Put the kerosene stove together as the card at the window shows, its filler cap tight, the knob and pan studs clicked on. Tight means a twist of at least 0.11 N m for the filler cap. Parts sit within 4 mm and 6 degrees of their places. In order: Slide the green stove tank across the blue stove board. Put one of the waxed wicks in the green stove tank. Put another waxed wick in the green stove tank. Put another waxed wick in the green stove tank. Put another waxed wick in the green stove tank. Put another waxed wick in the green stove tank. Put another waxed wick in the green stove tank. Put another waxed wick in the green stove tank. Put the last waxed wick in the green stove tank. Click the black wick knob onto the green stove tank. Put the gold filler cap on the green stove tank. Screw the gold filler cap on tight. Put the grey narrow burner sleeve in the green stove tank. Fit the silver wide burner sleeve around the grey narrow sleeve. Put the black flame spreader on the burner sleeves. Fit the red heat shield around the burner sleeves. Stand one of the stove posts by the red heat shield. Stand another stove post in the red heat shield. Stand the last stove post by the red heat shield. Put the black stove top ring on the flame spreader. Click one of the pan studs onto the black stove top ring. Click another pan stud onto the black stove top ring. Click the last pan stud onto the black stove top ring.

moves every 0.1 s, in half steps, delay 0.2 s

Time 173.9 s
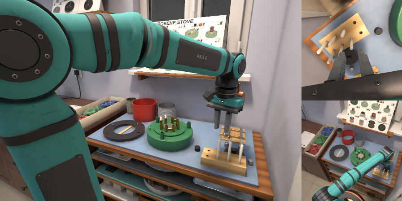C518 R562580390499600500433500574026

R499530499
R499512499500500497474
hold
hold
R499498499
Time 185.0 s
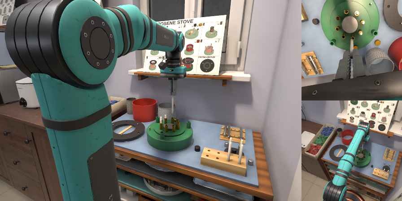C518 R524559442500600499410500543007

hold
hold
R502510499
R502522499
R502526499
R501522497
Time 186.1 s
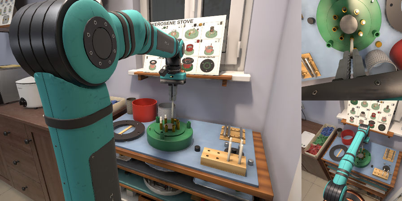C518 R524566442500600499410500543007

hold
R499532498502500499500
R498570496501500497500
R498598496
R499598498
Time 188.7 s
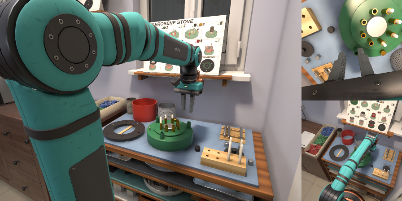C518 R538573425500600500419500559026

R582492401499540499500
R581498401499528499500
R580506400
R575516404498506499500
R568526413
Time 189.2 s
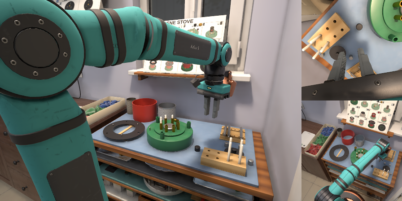C518 R558570402500600501442499582026

R550534435
R533536459
R515526479
hold
R499502497
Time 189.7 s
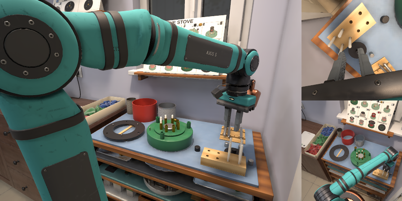C518 R570577387500600501443499582026

hold
hold
hold
R498520499
R498540499
R497554501
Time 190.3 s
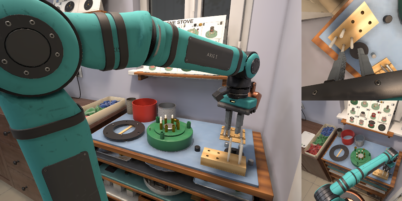C518 R571578386500600500443500582026

R496548499
R496530499
R497512498500500500474
hold
hold
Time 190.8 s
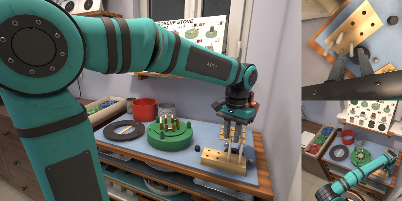C518 R570587386500600500443500582026

R500498500
hold
hold
R498496499
R498484499
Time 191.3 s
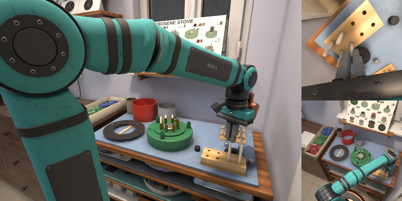C518 R571588386500600500443500582007

R498468499
R498450499
R494436501
R480428511500494500500
R461424522500490500500
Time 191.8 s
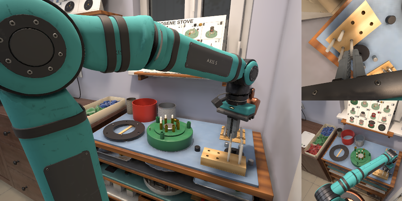C518 R571582386500600500443500582007

R439428535500482500500
R421436547500478500500
R412444556500474500500
R407448558502470501500
R405454560501468501500
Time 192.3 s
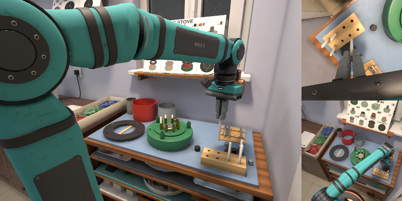C518 R560567393501600500434501575007

R404458560501468501500
R402464562501470501500
R401468563501470502500
R399476565501472502500
R399484565501474502500
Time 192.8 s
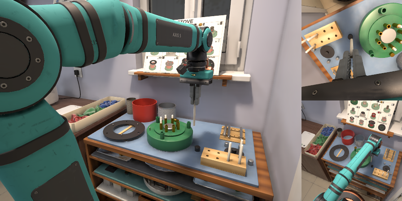C518 R538557407501600500418501558007

R404498561501480502500
R413512553501486502500
R436524537
R460530524
R481524511501500502500
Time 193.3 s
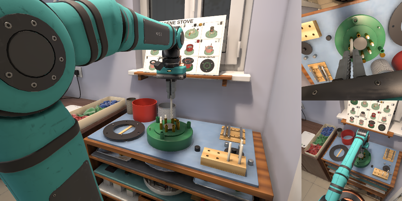C518 R518556420501600500410501543007

hold
hold
hold
R499512498
R497524499
R497528499
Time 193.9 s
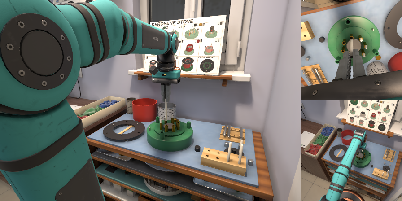C518 R514560423500600500410500543007

R499524498
R499520498
R499516498
R499510498
hold
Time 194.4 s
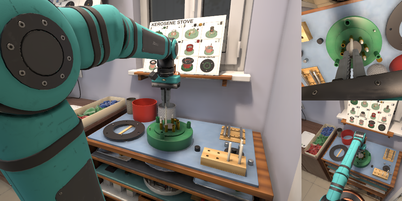C518 R514565423500600500410500543007

hold
hold
R499534498
R499570498
R499598498
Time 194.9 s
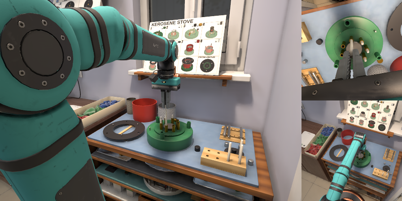C518 R514567423500600500410500543007

R498596501
R499574498
R497548499
R497522499
hold
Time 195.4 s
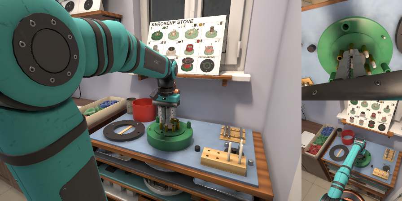C518 R514586423500600500410500543007

hold
R497502499501500502515
hold
hold
R499496498
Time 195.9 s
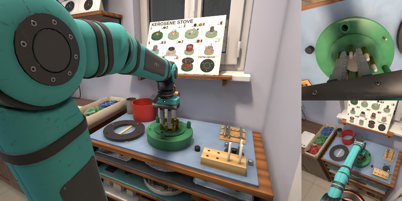C518 R514588423500600500410500543022

R499482498
R502468495
R514452487
R527444474
R552444455500510500500
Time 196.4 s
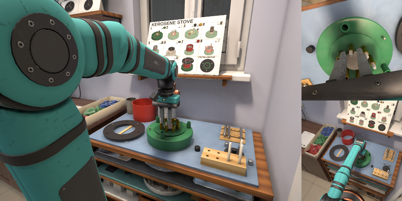C518 R514585423500600501410500543022

R570450438500522500504
R584460427499532498500
R589468422497538499500
R592474420497544499500
R592478419499548498500
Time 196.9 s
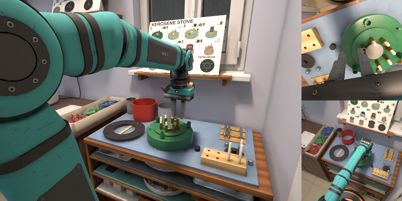C518 R528574411500600501416499555026

R591484419499548498500
R591490419499546499500
R593498419499542499500
R593506421498538499500
R587516424498528499500
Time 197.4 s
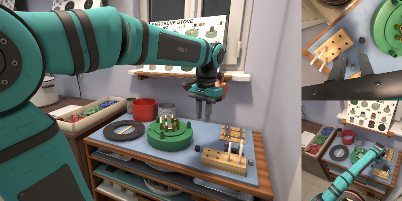C518 R546571395499600501438499578026

R579524431498516499500
R557534449
R535536467
R515526483
hold
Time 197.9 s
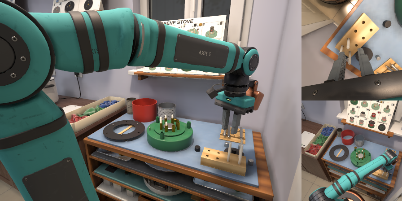C518 R565575379499600501454499589026

hold
hold
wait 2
R497520501
R496542500
R496554500
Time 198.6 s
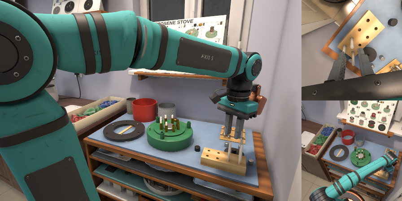C518 R567578378500600500454500589026

R496548500
R496530498
R496512498501500498474
hold
R498498499
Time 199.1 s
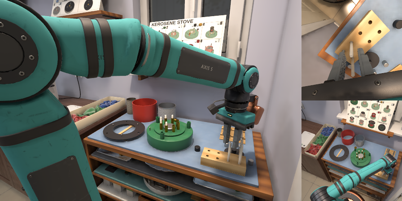C518 R566588378499600500454500589026

hold
hold
hold
R498496499
R498484499
R498468499
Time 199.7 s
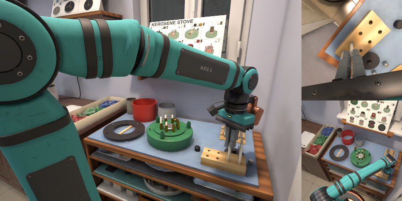C518 R566588378500600500454500589007

R498450499
R496436503
R487428516500496500500
R475424536500490500500
R460428560500484500500
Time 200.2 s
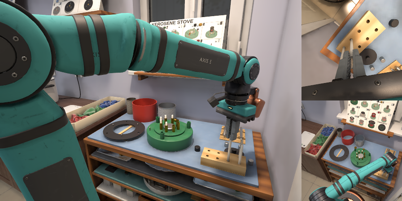C518 R566581378500600501454500589007

R449434577500480500500
R442442589499478502500
R437448593499476502500
R438454596502474501500
R435458596502472501500
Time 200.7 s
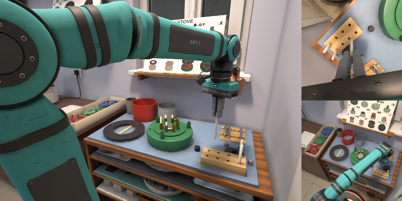C518 R558565391501600500444501583007

R434466598502472501500
R435470599502472501500
R434478601501472501500
R433486601501474501500
R434498595501478502500
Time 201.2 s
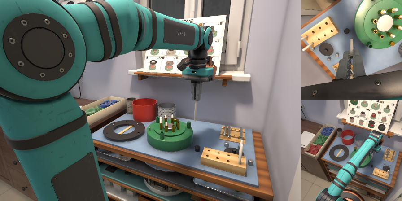C518 R542556416501600499426501568007

R441510586501482502500
R455524564501486502500
R472530540501490502500
R486524519
hold
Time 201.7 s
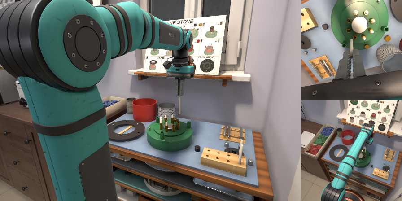C518 R530558435501600499417501556007

hold
hold
R499512498
R500524500
R500528500
R500522500
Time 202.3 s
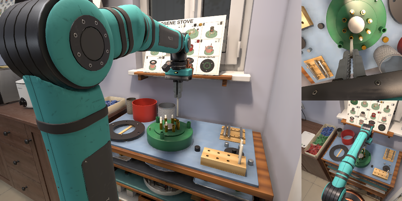C518 R529561436500600500416500554007

R499518498
R499514498
R499510498
hold
hold
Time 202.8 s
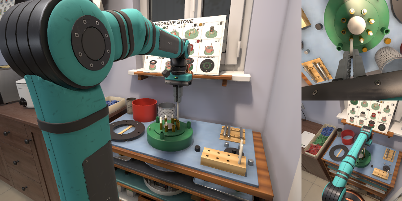C518 R529566437500600500416500554007

hold
R501534497503500501500
R499570496
R501598497
R499596498
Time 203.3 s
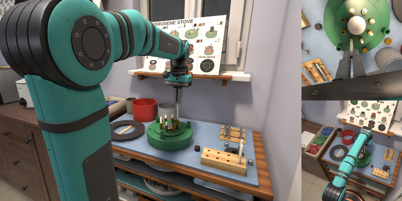C518 R529568436500600500416500554007

R499574498
R499546498
R499520498
hold
R499500498
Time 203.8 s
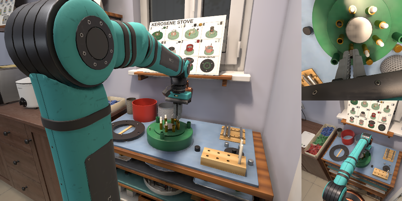C518 R529587436500600501416499554007

hold
hold
R499500498500500500515
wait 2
R499496498
R499482498
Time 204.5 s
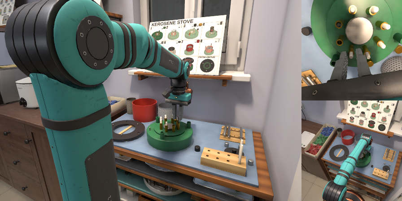C518 R529588436500600501416500554022

R502468496
R512450485
R527444468
R548442442500502500500
R567450423500506500504
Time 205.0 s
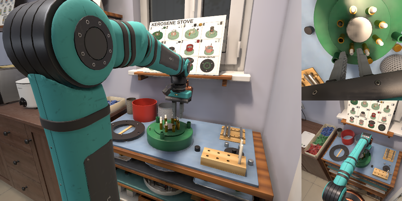C518 R530583436500600501416500554022

R577458409500512500500
R582466407500516500500
R585472405497518500500
R586478404497520500500
R587486404499520498500
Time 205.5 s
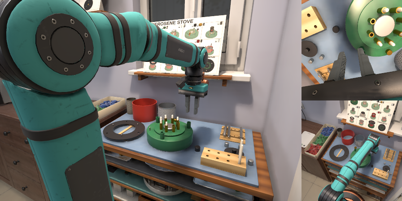C518 R544573420499600502419499559026

R586492403499520498500
R585498403497518497500
R586506405497516497500
R583516411497512497500
R574526419499506499500
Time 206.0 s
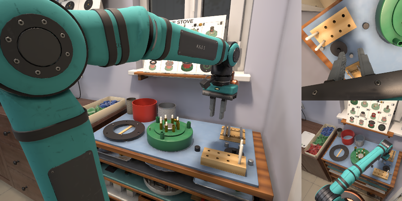C518 R563570399499600501429499571026

R555534440
R536538460
R516528479
hold
hold
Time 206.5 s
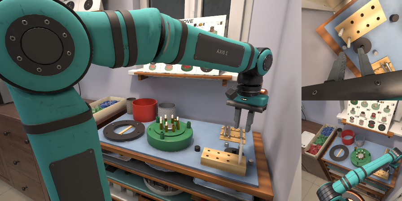C518 R578576383500600501433499574026

hold
hold
hold
R497520500
R497540500
R497552500
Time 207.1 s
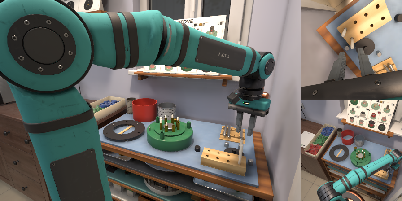C518 R579578382500600500433500574026

R497548500
R497530500
R497514500500500500474
hold
hold
